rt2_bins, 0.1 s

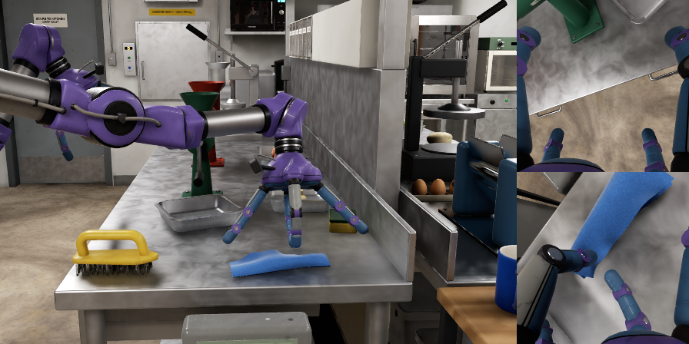R 718 -450 921, -25 -33 -91, 61 68 -41, 21, tips 0 -24 180, 137 0 165, 0 16 177, -144 0 160. L 629 153 1091, 46 -23 -86, -37 -93 5, 195, tips 0 110 179, 110 0 179, 0 -110 179, -110 0 179. Camera -88 -1166 1308, 68 70 -22, 71 -70 0

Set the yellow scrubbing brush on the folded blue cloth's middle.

0 129 132 134 132 124 125 212 128 129 128 129 128 127 128 128 128 128 128 128 128 128 128 128 128 128 0 128 128 128 128 128 128 128 128 128 128 128 128
